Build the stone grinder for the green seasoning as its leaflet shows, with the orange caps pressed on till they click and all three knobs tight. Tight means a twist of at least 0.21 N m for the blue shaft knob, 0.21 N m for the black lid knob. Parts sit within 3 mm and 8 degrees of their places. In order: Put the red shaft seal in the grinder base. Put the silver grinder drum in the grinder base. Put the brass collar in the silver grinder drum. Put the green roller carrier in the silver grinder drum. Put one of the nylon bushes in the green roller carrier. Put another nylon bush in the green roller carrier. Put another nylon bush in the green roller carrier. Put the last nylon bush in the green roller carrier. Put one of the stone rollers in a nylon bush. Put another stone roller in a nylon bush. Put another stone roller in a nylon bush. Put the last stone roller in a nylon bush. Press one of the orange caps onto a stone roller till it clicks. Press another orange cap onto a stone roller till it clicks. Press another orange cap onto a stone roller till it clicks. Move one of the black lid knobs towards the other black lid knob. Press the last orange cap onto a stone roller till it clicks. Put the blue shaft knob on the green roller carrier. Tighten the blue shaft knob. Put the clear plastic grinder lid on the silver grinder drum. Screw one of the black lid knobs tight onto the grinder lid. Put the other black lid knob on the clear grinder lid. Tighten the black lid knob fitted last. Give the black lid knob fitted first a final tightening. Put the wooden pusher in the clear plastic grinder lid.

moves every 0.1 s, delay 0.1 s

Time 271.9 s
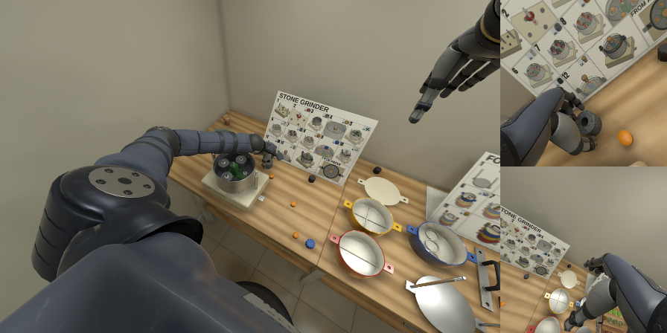C552 R580550327500600500564500577096t515488623i521606624m504606625r487607622l472604602e611530247 L522671392501600500444500417036t515488624i515418625m506457574r490460566l479461560e440591340 E540552

hold
Lt500495500i500504500
Lt500494500i500505500
Li500505500
Lt500496500i500505500
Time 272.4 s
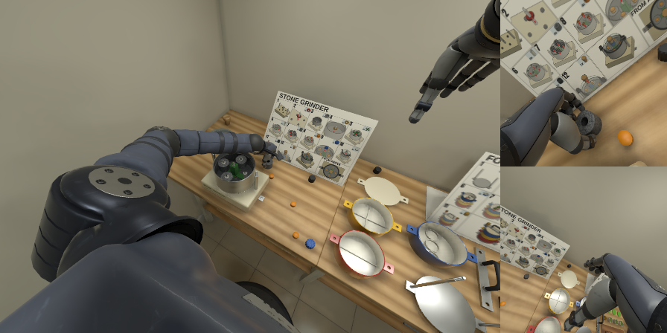C552 R580550327500600500564500577096t515488623i521606624m504606625r487607622l472604602e611530247 L522671392501600500444501417029t515484624i515422625m506457574r490460566l479461560e441591340 E540552

Lt500497500i500505500
Lt500497500i500505500
hold
Lt501490498i501510498m500500497r500500498l500500498
Lt501484497i502516497r500500497
Lt501484497i502516496m500500497r500500497l501500497
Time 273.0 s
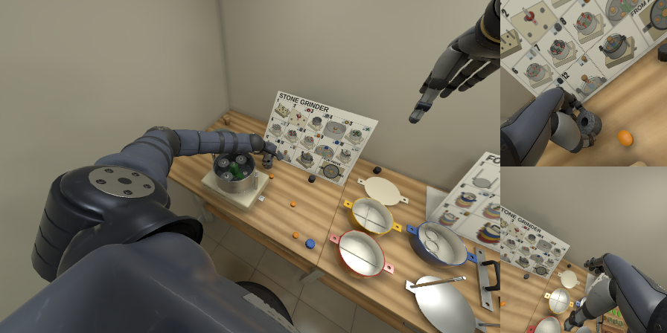C552 R580550327500600500564500577096t515488623i521606624m504606625r487607622l472604602e611530247 L522671392501600500444501417025t515481624i515426625m506457573r490460565l479461558e441591340 E540552

Lt501482497i502518496m500500497r500500497
Lm500500497r500500497l501499497
Lm500500497r500500497
Lm500500497r500500497l500500498
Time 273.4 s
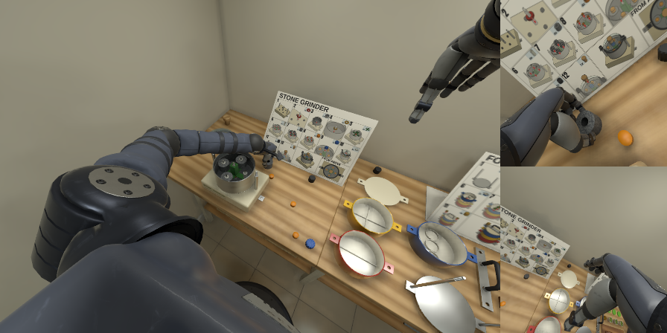C552 R580550327500600500564500577096t515488623i521606624m504606625r487607622l472604602e611530247 L522671392501600500444501417024t515481624i515427625m506457569r490460561l479460555e441591340 E540552

Lm500500497r500499497l500500498
hold
Lm500500497r500499498l500499498
hold
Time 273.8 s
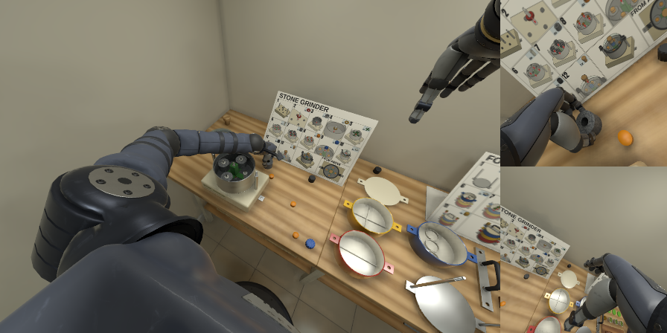C552 R580550327500600500564500577096t515488623i521606624m504606625r487607622l472604602e611530247 L522671392501600500444500417024t515481624i515427625m506457565r490459557l479460552e441591340 E540552

L500496499
L500490499m500499499r499499499l500499499
L500482500
L499476500
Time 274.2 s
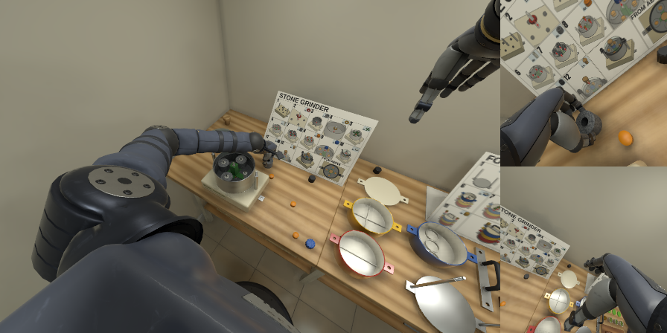C552 R580550327500600500564500577096t515488623i521606624m504606625r487607622l472604602e611530247 L522668391501600500444501417024t515481624i515427625m506456563r490458556l479459551e440591340 E540552

L499470499e492484506
L499467498
L498466498
L497467496
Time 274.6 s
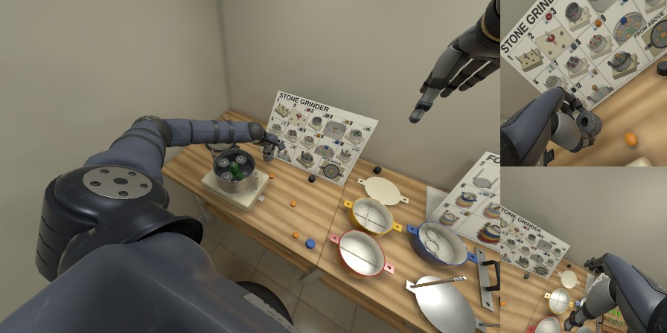C552 R580550327500600500564500577096t515488623i521606624m504606625r487607622l472604602e611530247 L521655391501600501444501417025t515481624i515427625m506456563r490458556l478459551e436584342 E540552

L497467495
L497466494
L497466494
L496466495
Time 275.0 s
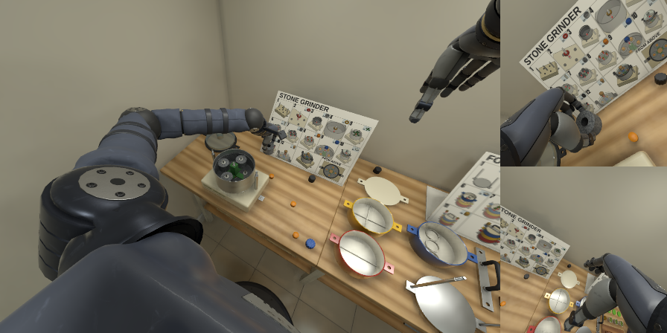C552 R580550327500600500564500577096t515488623i521606624m504606625r487607622l472604602e611530247 L520640389501600501444501417025t515481624i515427625m506456563r490458556l478459551e431579343 E540552

L496467494
L495470493
L491477487
L487484483
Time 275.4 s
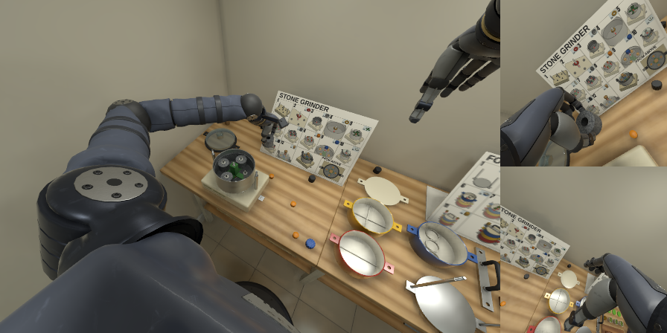C552 R580550327500600500564500577096t515488623i521606624m504606625r487607622l472604602e611530247 L518627386501600501444501417025t515481624i515427625m506456563r490458556l478459551e427573343 E540552

L483493478
L480498474500499501500
L479499473499498501500
L480499473
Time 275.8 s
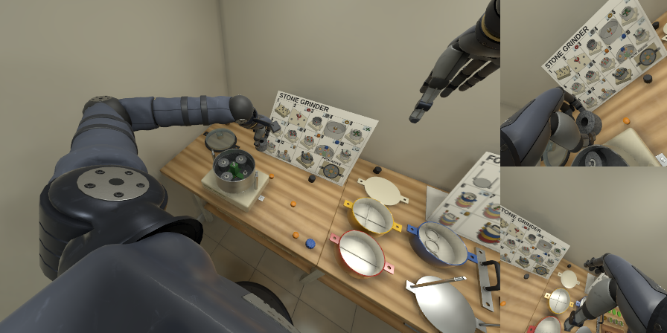C552 R580550327500600500564500577096t515488623i521606624m504606625r487607622l472604602e611530247 L509624375500600500445500416025t515481624i515427625m506456563r490458556l478459551e417568338 E540552

L480499473500499500500
L480499473500499500500
L479499473499499500500
L481500474499499501500
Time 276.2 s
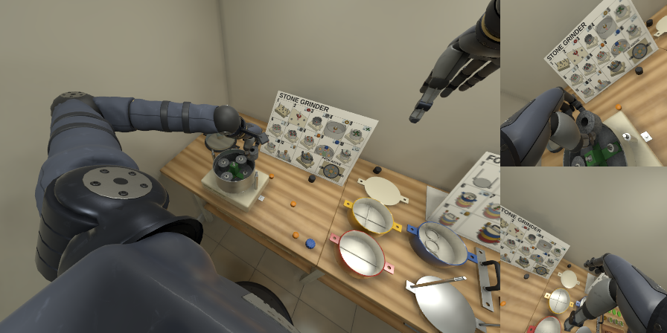C552 R580550327500600500564500577096t515488623i521606624m504606625r487607622l472604602e611530247 L500624363500600500446500416025t515481624i515427625m506456563r490458556l478459551e407562332 E540552

L486505480500499501500
L491510488500499500500
L496511494
L499509498
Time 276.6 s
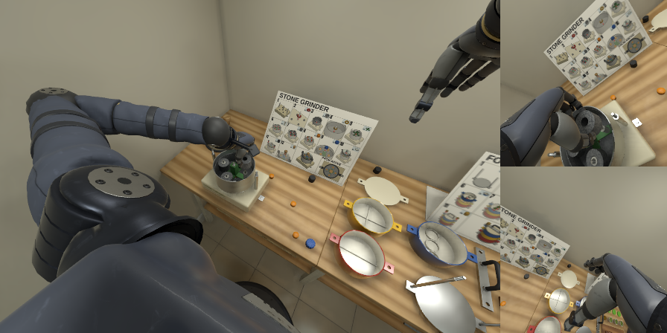C552 R580550327500600500564500577096t515488623i521606624m504606625r487607622l472604602e611530247 L496627357500600500447500415025t515481624i515427625m506456563r490458556l478459551e405559330 E540552

L500505500
hold
hold
hold
L500501500
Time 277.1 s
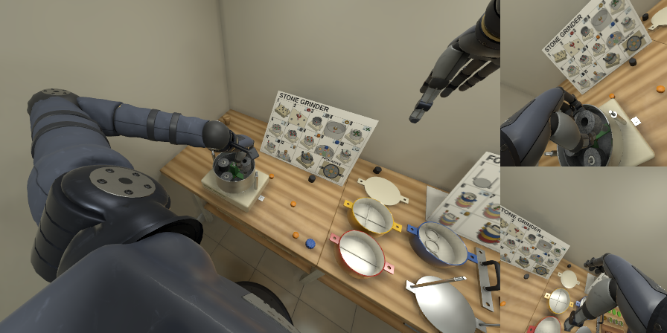C552 R580550327500600500564500577096t515488623i521606624m504606625r487607622l472604602e611530247 L496629357500600500447500415025t515481624i515427625m506456563r490458556l478459551e405560330 E540552

L500503501
L501505501500500501500
L501505500
L501505500
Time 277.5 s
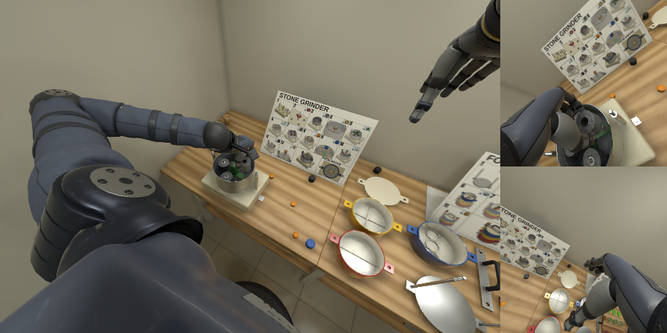C552 R580550327500600500564500577096t515488623i521606624m504606625r487607622l472604602e611530247 L496630357499600500447500415025t515481624i515427625m506456563r490458556l478459551e405561331 E540552

L501504500501500501500
L501504500
L500505500
L500505500
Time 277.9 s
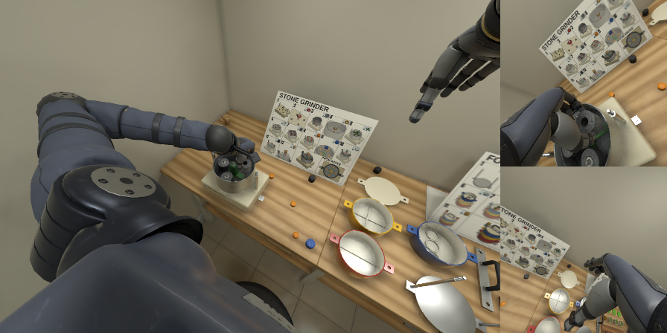C552 R580550327500600500564500577096t515488623i521606624m504606625r487607622l472604602e611530247 L496632357498600501447500415025t515481624i515427625m506456563r490458556l478459551e406562331 E540552

L500505500
L500505499
L500505499
L500504499
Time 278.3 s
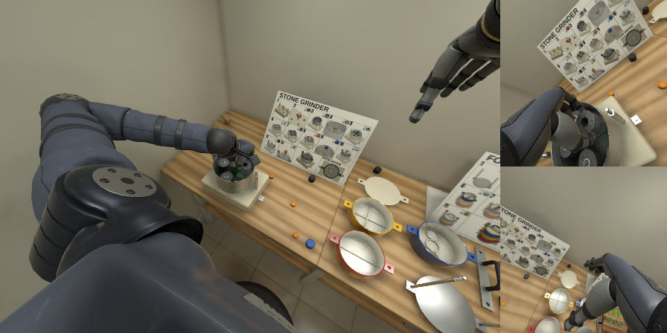C552 R580550327500600500564500577096t515488623i521606624m504606625r487607622l472604602e611530247 L496635357498600501447500415025t515481624i515427625m506456563r490458556l478459551e407563331 E540552

L500504500
L500505500
L500505500
L500505500
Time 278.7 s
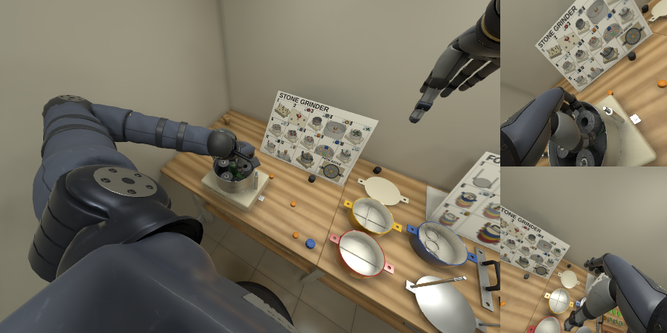C552 R580550327500600500564500577096t515488623i521606624m504606625r487607622l472604602e611530247 L496637357498600501447500415025t515481624i515427625m506456563r490458556l478459551e407564332 E540552

L500505499
L500505499
L500504500
L500504500
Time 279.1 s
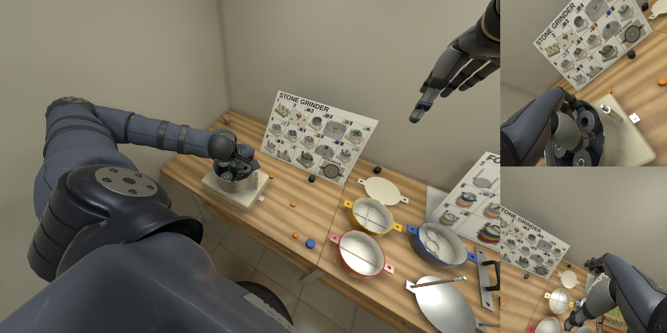C552 R580550327500600500564500577096t515488623i521606624m504606625r487607622l472604602e611530247 L496640357498600501447500415025t515481624i515427625m506456563r490458556l478459551e407565332 E540552

L500504500
L500504500
L500505500e502498502
L499505500e502499502
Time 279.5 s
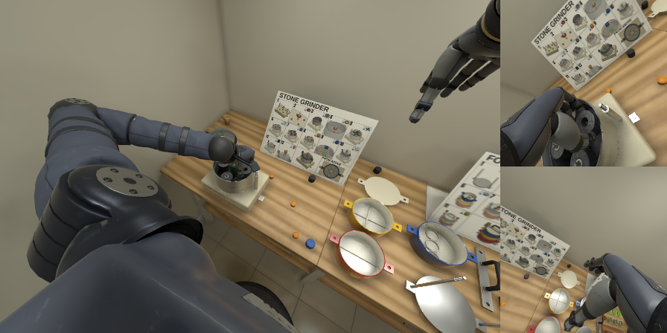C552 R580550327500600500564500577096t515488623i521606624m504606625r487607622l472604602e611530247 L496642357498600501447500415024t515481624i515427625m506456563r490458556l478459551e408566332 E540552

L500504500
L500505499
L500504500
L500505500
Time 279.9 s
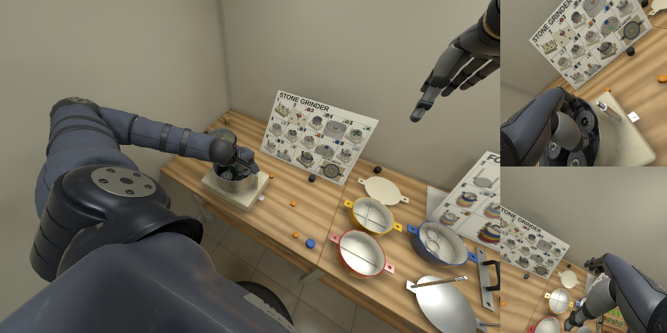C552 R580549327500600500564500577096t515488623i521606624m504606625r487607622l472604602e611530247 L496644357498600501447500415024t515481624i515427625m506456563r490458556l478459551e408566333 E540552

L500505499
L500505499
L500505499
L500504500
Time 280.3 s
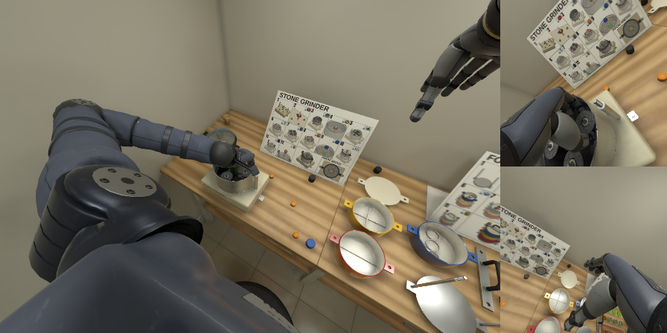C552 R580549327500600500564500577096t515488623i521606624m504606625r487607622l472604602e611530247 L496646357498600501447500415024t515481624i515427625m506456563r490458556l478459551e409567333 E540552

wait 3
Lt500491499i501509499r500499500
Lt500501500i500501500r500500499
Lt500501500i500499500r500501500
Lt500502500i500497500r500501500
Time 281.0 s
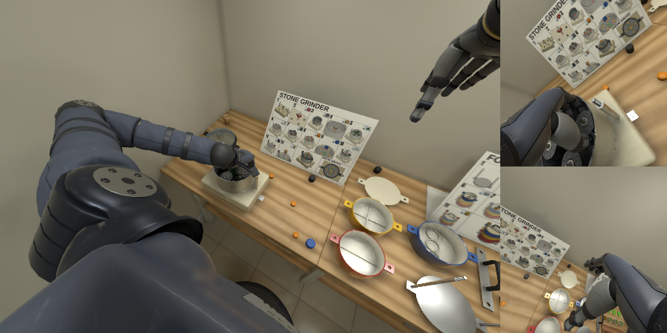C552 R580549327500600500564500577096t515488623i521606624m504606625r487607622l472604602e611530247 L496647357498600501447500415027t515483625i515425625m506456563r490458556l478459551e409567333 E540552

Lt500503500i500496500
Lt500504500r500499500
Lt500503500m500501502r500500502l500501501
Lt500501500m500501505l500500503
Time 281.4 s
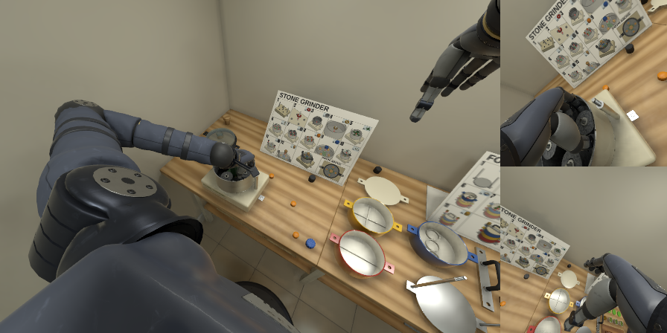C552 R580549327500600500564500577096t515488623i521606624m504606625r487607622l472604602e611530247 L496647357498600501447500415032t515486625i515422625m506456563r490458556l478459551e409567333 E540552

hold
Lr500500502l500500502
hold
hold
L500496499r500500501l501501500
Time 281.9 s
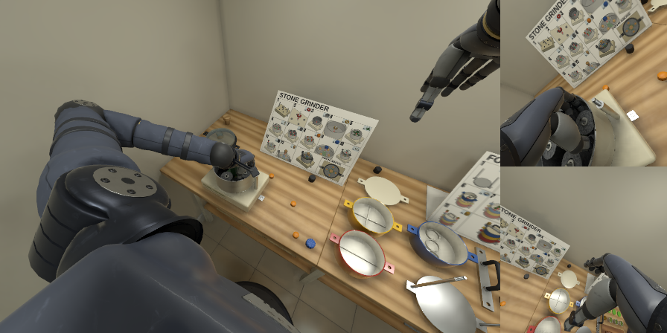C552 R580549327500600500564500577096t515488623i521606624m504606625r487607622l472604602e611530247 L496647357498600501447500415032t515486625i515422625m506457568r490459559l478459554e409567333 E540552

L501490499
L500482500i500499500m500500502r500500502l501501502
L500476500m500500504l500501504
L501470500m500500505r500500502
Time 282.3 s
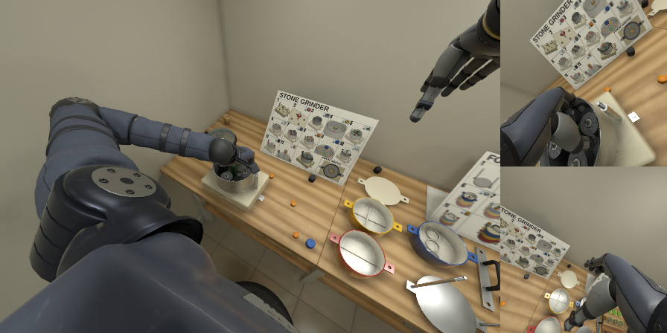C552 R580549327500600500564500577096t515488623i521606624m504606625r487607622l472604602e611530247 L496642357498600501447500415032t515486625i515421625m506457569r490459561l479460555e408566332 E540552

L502469502500499500500m500500504r500500502
L509476506500495500500r500500502l501500502
L516485510499490499500r500500502
L523493514499485499500m500500501r500500502
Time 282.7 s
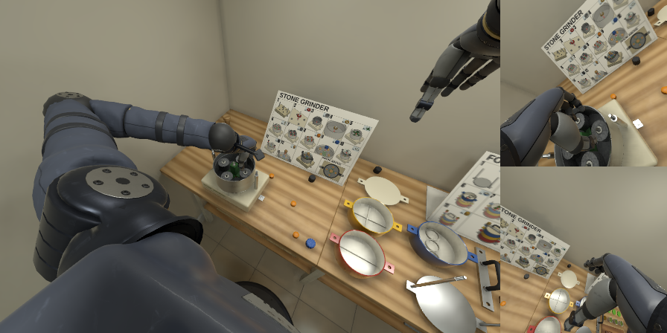C552 R580549327500600500564500577096t515488623i521606624m504606625r487607622l472604602e611530248 L499630359499600501452500412032t515486625i515421625m506457574r490459564l479461559e408563333 E540552

L527499517500483500500
L529501518500482500500r500501501
L529502517500482499500r500501501e541521516
L528503517500482499500
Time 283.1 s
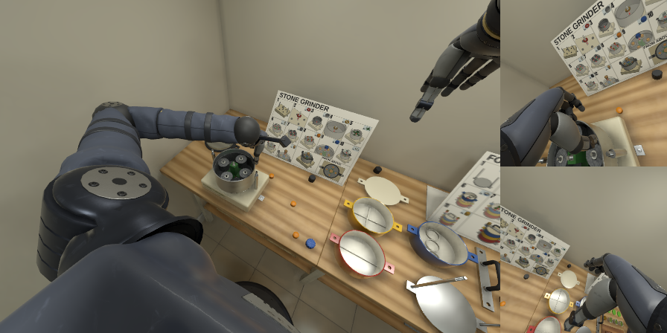C552 R580549327500600500564500577096t515488623i521606624m504606625r487607622l472604602e611530247 L510630366500600499476499403032t515486625i515421625m506457574r490460565l479461559e421573340 E540552

L527505516501482500500
L523513512501483500500
L518522509500484500500
L514529506500484500500
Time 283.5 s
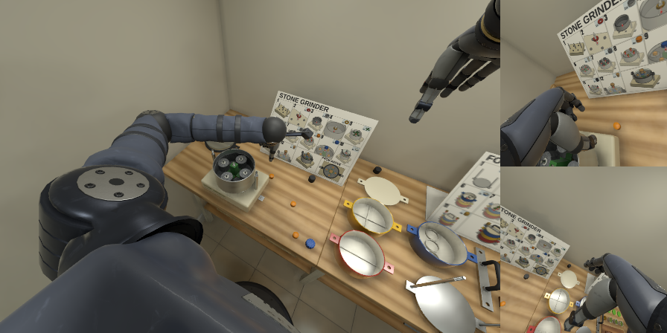C552 R580550327500600500564500577096t515488623i521606624m504606625r487607622l472604602e611530247 L521634372500600500502500400032t515486625i515421625m506457574r490460566l479461559e438582344 E540552

L512532503501485500500
L508534501501490500500e519516496
L504534501500495500500e512512496
L501531501500498500500
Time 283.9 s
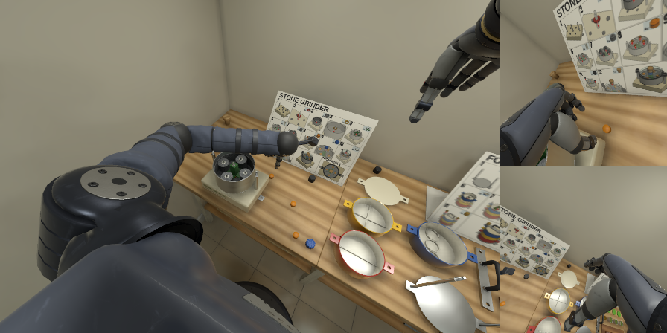C552 R580550327500600500564500577096t515488623i521606624m504606625r487607622l472604602e611530247 L525648374500600500520500402032t515486625i515421625m506457574r490460566l479461559e450590343 E540552

L500527499
L500520499
L500513500
L500505500
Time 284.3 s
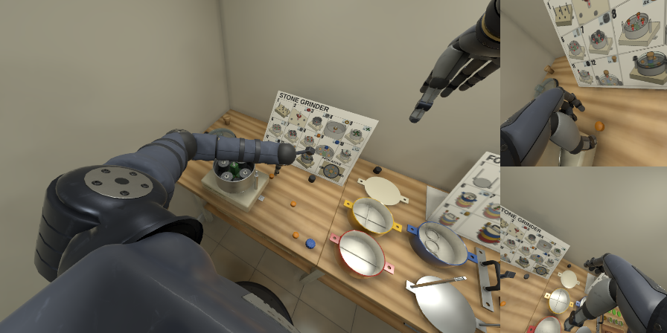C552 R580550327500600500564500577096t515488623i521606624m504606625r487607622l472604602e611530247 L526659374500600499521499402032t515486625i515421625m506457574r490460566l479461559e452594341 E540552

hold
hold
hold
L499501501t500495500i500505500
L499504501
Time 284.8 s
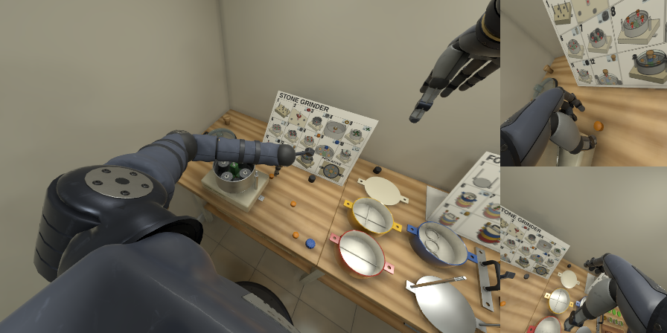C552 R580550327500600500564500577096t515488623i521606624m504606625r487607622l472604602e611530247 L526660374500600500521500402032t515486625i515421625m506457574r490460566l479461559e452595341 E540552

L500505501t500495500i500505500
L500505501t500496500i500505500
L499505501t500496500
L499505501t500496499i500505499
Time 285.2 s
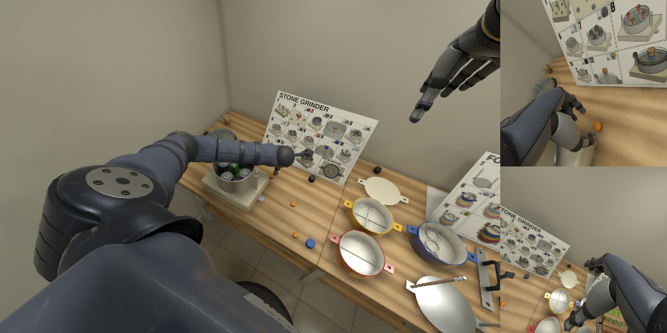C552 R580550327500600500564500577096t515488623i521606624m504606625r487607622l472604602e611530247 L525662374500600500521500402023t515480625i515428625m506457574r490460566l479461559e452595340 E540552

L500505500t500498500i500501500
L500505500t500496499i501505499m500500499
L500505500t500501500i500499500m500499500
L500505500t500501500
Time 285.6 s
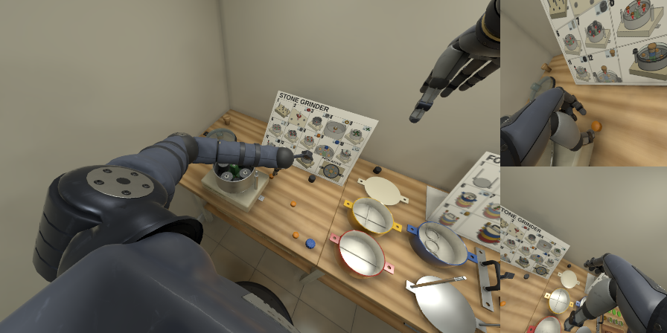C552 R580550327500600500564500577096t515488623i521606624m504606625r487607622l472604602e611530247 L525665375500600500521500402017t515476624i515432625m506457574r490460566l479461559e453596340 E540552

L501506500m500500501
L500506500
L500505499
L500505499
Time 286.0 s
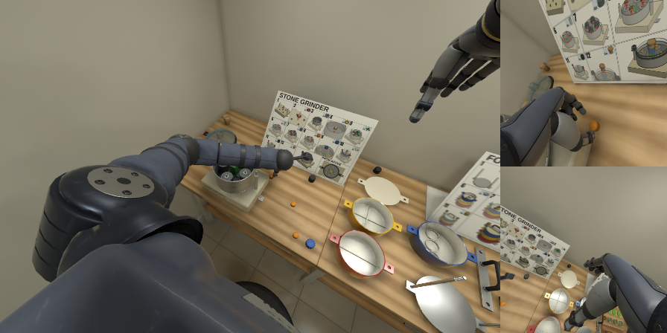C552 R580550327500600500564500577096t515488623i521606624m504606625r487607622l472604602e611530247 L525667375500600500521500402020t515477624i515429625m506456575r490460566l479461559e453597339 E540552

L500505500
L500505500
L500505500
L500505500
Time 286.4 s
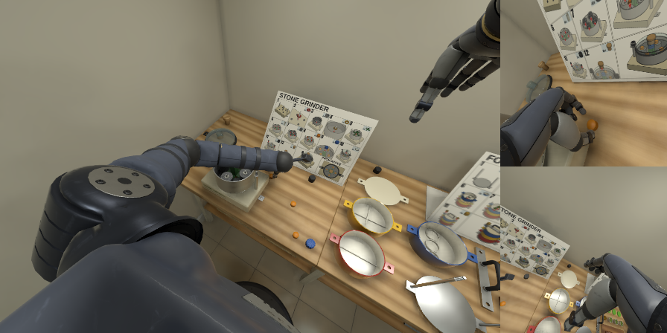C552 R580550327500600500564500577096t515488623i521606624m504606625r487607622l472604602e611530247 L525669375500600500522500402020t515478624i515429625m506457575r490460566l479461559e454598339 E540552

L500505500
L500506499
L500506499e502499501
L500505500
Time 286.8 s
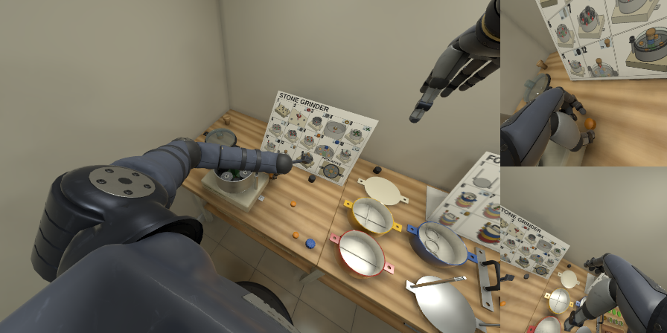C552 R580550327500600500564500577096t515488623i521606624m504606625r487607622l472604602e611530247 L525672374500600500521500402020t515478624i515429625m506457575r490460566l479461559e454599338 E540552

L500504501
L500505500
L500505500
L500505500
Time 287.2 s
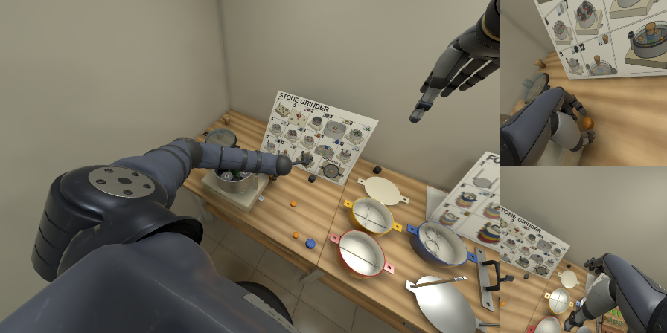C552 R580550327500600500564500577096t515488623i521606624m504606625r487607622l472604602e611530247 L525674375500600500521500402020t515478624i515429625m506457575r490460566l479461559e455599338 E540552

L500504500
L500502500
hold
L499501499
L500500500
L500500500l499500501
hold
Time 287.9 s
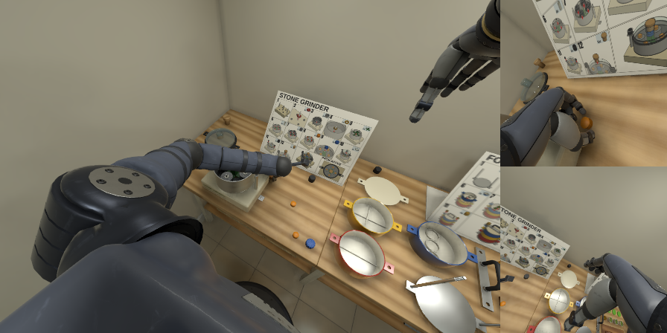C552 R580550327500600500564500577096t515488623i521606624m504606625r487607622l472604602e611530247 L526675375500600499521499402020t515478624i515429625m506457575r490460566l479461560e455600338 E540552

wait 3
Lt500498500i500501500
L499500499t500496500i500504500
Lt500496500
Lt500496500i500504500
Lt500496500i500504500
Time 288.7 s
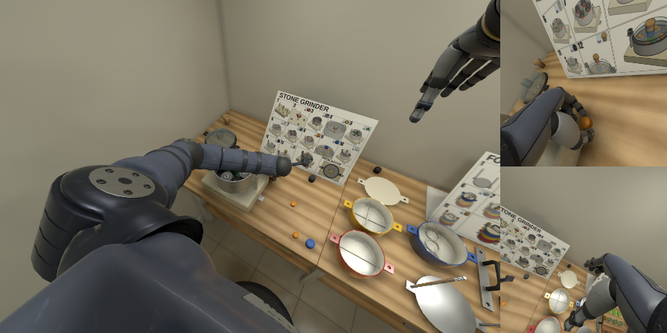C552 R580550327500600500564500577096t515488623i521606624m504606625r487607622l472604602e611530247 L525675375500600500521500402014t515474624i515432625m506457575r490460566l479461560e455600338 E540552

Li500504500
Lt500497500i500504500
Lt500497500i500504500
Lt500501500i499500500
Lt500496499i501505499m500500499l500500499
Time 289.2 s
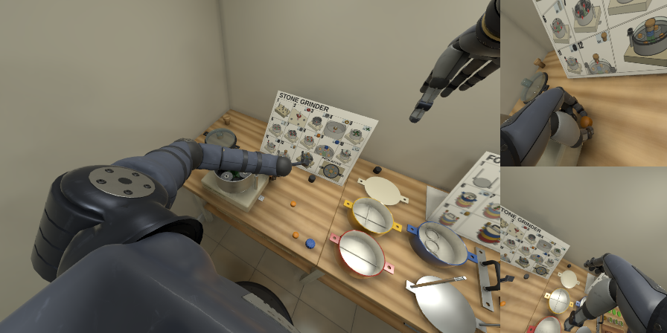C552 R580550327500600500564500577096t515488623i521606624m504606625r487607622l472604602e611530247 L525675375500600499521499402009t515470624i515436625m506457575r490460566l479461560e455600338 E540552

Lt501490497i502510497m500500497r500500497l500500497
Lt501486496i502513496
Lm500500497r500500497l501500497
Lt501486496i502513496m500500497r500500497l501499498
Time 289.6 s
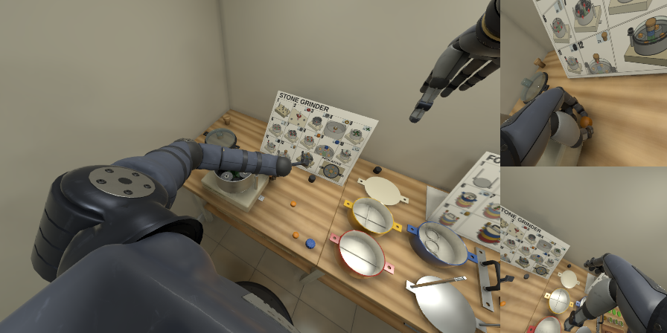C552 R580550327500600500564500577096t515488623i521606624m504606625r487607622l472604602e611530247 L525675375500600499521499402007t515469624i516438625m507456572r490460564l479460558e455600338 E540552

Lm500500497r500500497l501499498
Lm500500497r500500497l500500498
L500496500m500500497r500500497l500500498
L500491500
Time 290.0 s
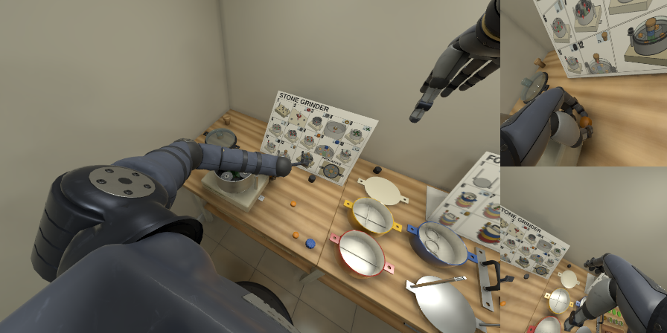C552 R580550327500600500564500577096t515488623i521606624m504606625r487607622l472604602e611530247 L525675375500600500521500402006t515469624i516439625m507456569r490460560l479460555e455600338 E540552

L500484501m500500497r500499498l500500498
L500477501
L501470500t502487496m500500497r500499498l500499498
L501466499
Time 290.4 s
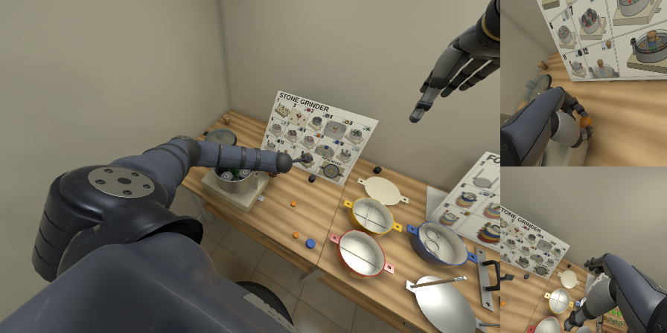C552 R580550327500600500564500577096t515488623i521606624m504606625r487607622l472604602e611530247 L525667375500600500521500402006t515469624i516439625m507456565r490459558l479460552e453597340 E540552

L499464499500501500500
L498463499500503500500m500499499r499498499e490483508
L497464499500505500500e489482508
L497465498500506500500e489483507
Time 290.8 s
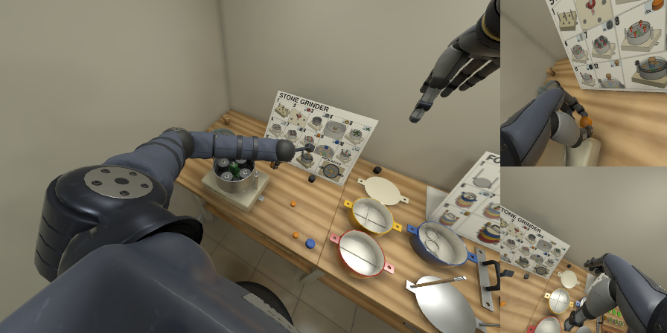C552 R580550327500600500564500577096t515488623i521606624m504606625r487607622l472604602e611530247 L525651374501600500518500402006t515468624i516439625m507456563r490458556l478459551e448590343 E540552

L497465499500506500500
L497465499500506501500
L496467498500507501500
L493470496500507500500
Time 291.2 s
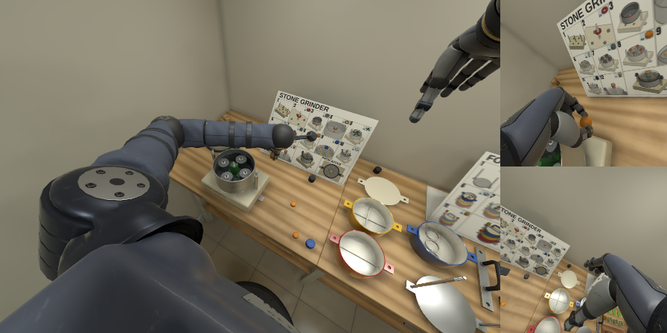C552 R580550327500600500564500577096t515488623i521606624m504606625r487607622l472604602e611530247 L524636374500600501509501400006t515468624i516439625m507455563r490457556l478459551e444584345 E540552

L487479492499509500500
L480489487499513500500
L476496484500515500500
L474498482500516500500
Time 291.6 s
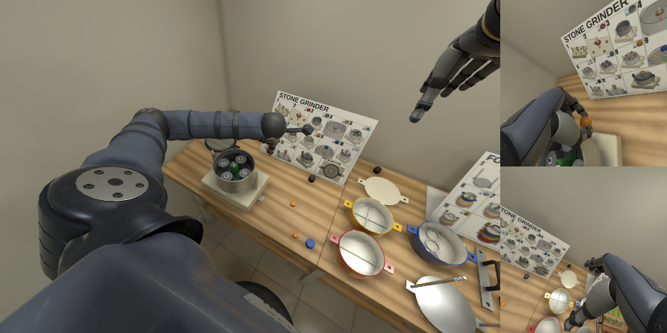C552 R580550327500600500564500577096t515488623i521606624m504606625r487607622l472604602e610530247 L518628370500600500496500400006t515468624i516439625m507455563r490457556l478459551e435579344 E540552

L473499482500516500500
L473499483500515500500
L473499483499515500500
L474499484499515500500
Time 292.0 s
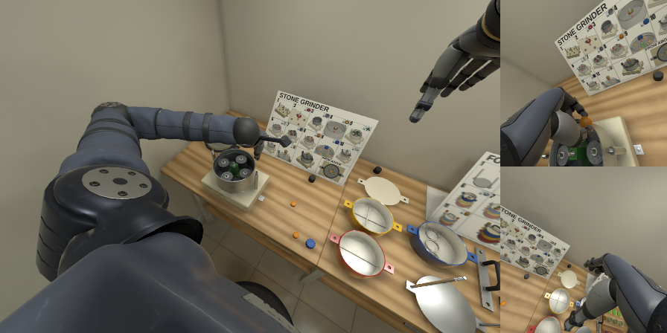C552 R580550327500600500564500577096t515488623i521606624m504606625r487607622l472604602e611530247 L506628363500600501472501404006t515468624i516439625m507455563r490457556l478459551e419572339 E540552

L479503487499513500500t503487497
L485509490499509500500
L492512495500504500500
L498511498
